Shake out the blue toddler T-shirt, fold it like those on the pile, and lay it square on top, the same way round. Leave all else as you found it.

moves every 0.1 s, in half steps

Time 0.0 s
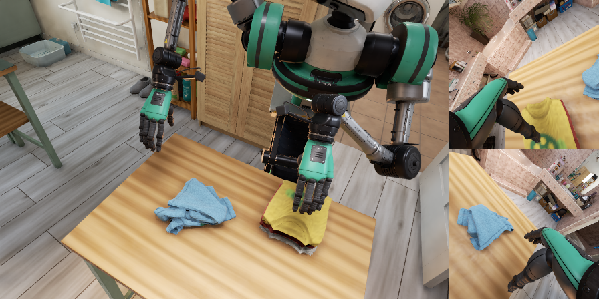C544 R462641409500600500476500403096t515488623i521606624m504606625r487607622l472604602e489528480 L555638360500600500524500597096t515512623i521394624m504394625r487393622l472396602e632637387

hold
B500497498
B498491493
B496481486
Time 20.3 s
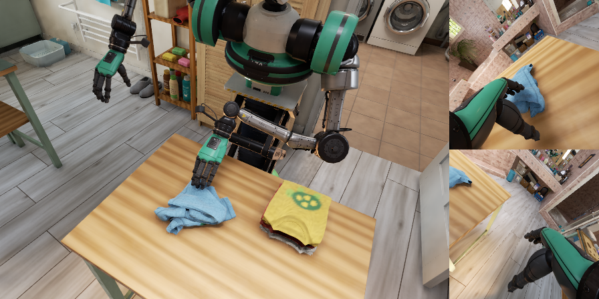C544 R413641465500600500453500412096t515488623i521606624m504606625r487607622l472604602e455528528 L493673400492599486546516587096t515510623i521397625m504395626r487395622l472400605e591645408

L500500500501518498500t500501500l500496498
L500500500500528497500t500499501i499500500m500502500r500501500l500498499
L500500500501532498500i500501500
L500502500503534497500t500497501i500502501m500502500r500502500
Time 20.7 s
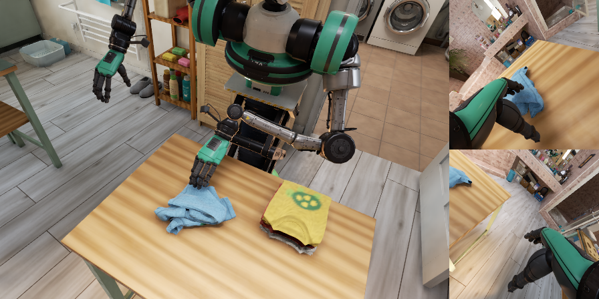C544 R413641465500600500453500412096t515488623i521606624m504606625r487607622l472604602e455528528 L493673400492599488560515578096t515511623i521396625m504396625r487395622l472398603e595643405

L498502499503534497500
L498502499501532498500i500503501m500502500r500503500l500501501
L500500500501532498500t500499500i500502500m500502500
L501500498503532497500t500498500i500501500m500501500r500503500l500502501e520474477
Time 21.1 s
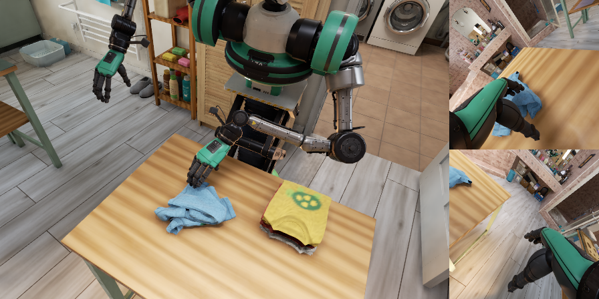C544 R413641465500600500453500412096t515488623i521606624m504606625r487607622l472604602e455528528 L493673400491599491577512562095t515508624i521399626m504398625r488398622l472399604e600639402

L498500499503532497500t500490502i500504501m500503500
L498500499501532498500t500498500i500501500m500501500r500502500l500502501
L498502499501532498500t500491502i500505501m500503501
L498502499501532498500t500502499i500500499m500503500l500499499
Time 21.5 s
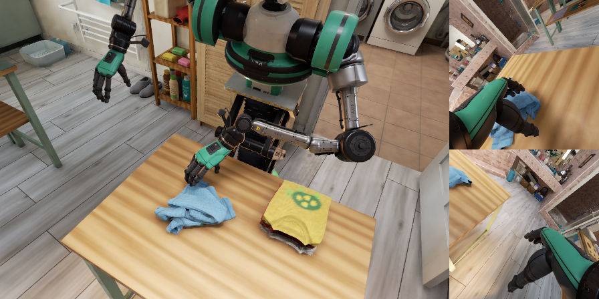C544 R413641465500600500453500412096t515488623i521606624m504606625r487607622l472604602e455528528 L493674399492599494590510543087t515503625i521402626m504400625r488400622l472401605e603634397

L498502499503532497500t500497500i500501500m500502500r500502500l500501501
L500502500503532497500t500489501i500505501m500504500r500503500l500502501
L500500500501532498500t500501500i500501500m500501500l500499500
L500500500501532498500t500493500i500505500m500503500r500503500l500503501
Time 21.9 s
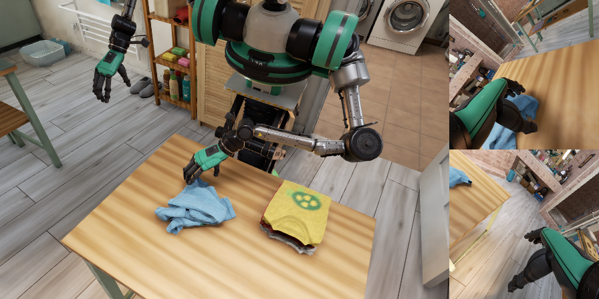C544 R413641465500600500453500412096t515488623i521606624m504606625r487607622l472604602e455528528 L492674399492600497597508521076t515495626i521406627m504404625r488403622l472402605e604630394

L500500500500532497500t500507498i500497499r500501500l500499500
L498502499501532496500t500503499i500498500m500501500r500502500l500503502
L496502502503532497500t500494500i500504500m500505500l500502501
L497502500503532497500t500500499i500501500m500502500l500499499e489476482
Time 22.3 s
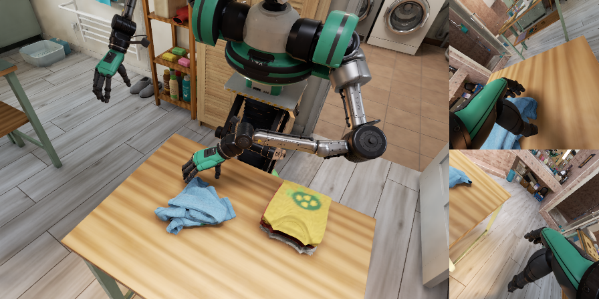C544 R413641465500600500453500412096t515488623i521606624m504606625r487607622l472604602e455528528 L492675400494600499600506498079t515499625i521405626m504406625r488405622l472404606e603626391

L499502502501532498500i500502499r500502500l500501500
L500500500501532498500t500502500i500498500m500501500r500503500l500501501
L499500502503532497500t500493501i500503500m500503500
L498498499501526498500t500499500i500502500m500501500
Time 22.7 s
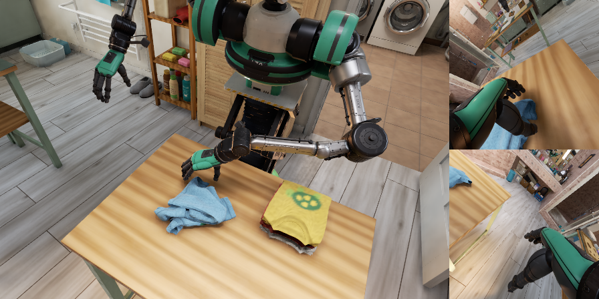C544 R413641465500600500453500412096t515488623i521606624m504606625r487607622l472604602e455528528 L492675400496600501597504475074t515497625i521407626m504408625r488407622l473407608e600622388

Lt500501500
hold
hold
L497510497500500497500
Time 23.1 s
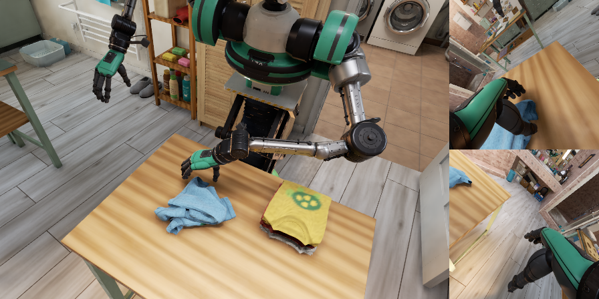C544 R413641465500600500453500412096t515488623i521606624m504606625r487607622l472604602e455528528 L492675400496600501595504470074t515497625i521409626m504409625r488408622l473407608e600622387

L495522493
L494526492500500497500
L494524492
L495520496498500499500
